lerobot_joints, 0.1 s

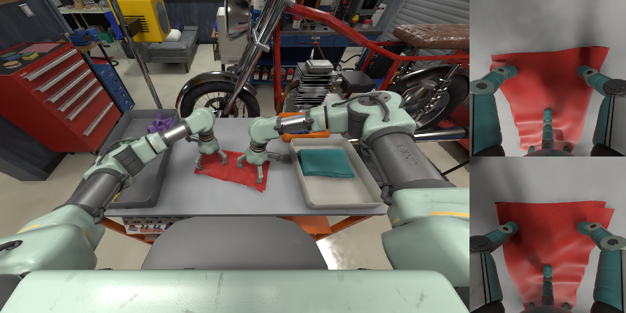R joints 88 20 -116 94 107 -74 -38, 488 -86 895, 0 0 -100, -69 72 0, 105, tips 0 -61 147, 52 30 147, -53 30 146. L joints 61 21 -69 81 101 -116 -74, 542 111 895, -1 0 -100, 97 24 -1, 106, tips 0 60 147, 53 -32 147, -52 -30 146. Torso joints 460. Base. Head 0 52. Camera 101 0 1488, 61 0 -79, 0 -100 0
{"right_j1.pos": 88.2, "right_j2.pos": 20.1, "right_j3.pos": -116.4, "right_j4.pos": 93.7, "right_j5.pos": 107.2, "right_j6.pos": -74.4, "right_j7.pos": -38.3, "right_grip.pos": 74, "right_thumb_x.pos": 0.0, "right_thumb_y.pos": -60.7, "right_thumb_z.pos": 146.6, "right_index_x.pos": 52.2, "right_index_y.pos": 29.7, "right_index_z.pos": 146.8, "right_middle_x.pos": -52.7, "right_middle_y.pos": 30.5, "right_middle_z.pos": 146.4, "left_j1.pos": 61.5, "left_j2.pos": 20.8, "left_j3.pos": -69.4, "left_j4.pos": 80.7, "left_j5.pos": 100.9, "left_j6.pos": -115.9, "left_j7.pos": -73.5, "left_grip.pos": 74, "left_thumb_x.pos": 0.0, "left_thumb_y.pos": 60.3, "left_thumb_z.pos": 146.7, "left_index_x.pos": 52.8, "left_index_y.pos": -31.8, "left_index_z.pos": 146.6, "left_middle_x.pos": -52.5, "left_middle_y.pos": -30.1, "left_middle_z.pos": 146.5, "t1.pos": 459.5, "forward.pos": 0.0, "left.pos": 0.0, "turn_left.pos": 0.0, "pan.pos": 0.0, "tilt.pos": 52.0}

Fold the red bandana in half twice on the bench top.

{"right_j1.pos": 89.1, "right_j2.pos": 19.6, "right_j3.pos": -118.4, "right_j4.pos": 98.0, "right_j5.pos": 104.7, "right_j6.pos": -72.6, "right_j7.pos": -23.2, "right_grip.pos": 74, "right_thumb_x.pos": 0.0, "right_thumb_y.pos": -60.7, "right_thumb_z.pos": 146.6, "right_index_x.pos": 51.6, "right_index_y.pos": 30.5, "right_index_z.pos": 147.2, "right_middle_x.pos": -52.3, "right_middle_y.pos": 30.9, "right_middle_z.pos": 146.5, "left_j1.pos": 61.6, "left_j2.pos": 18.3, "left_j3.pos": -67.9, "left_j4.pos": 75.7, "left_j5.pos": 98.9, "left_j6.pos": -115.3, "left_j7.pos": -86.8, "left_grip.pos": 73, "left_thumb_x.pos": 0.0, "left_thumb_y.pos": 61.0, "left_thumb_z.pos": 146.6, "left_index_x.pos": 50.9, "left_index_y.pos": -29.2, "left_index_z.pos": 147.4, "left_middle_x.pos": -52.4, "left_middle_y.pos": -29.5, "left_middle_z.pos": 146.5, "t1.pos": 459.3, "forward.pos": 0.0, "left.pos": 0.0, "turn_left.pos": 0.0, "pan.pos": -0.1, "tilt.pos": 52.0}
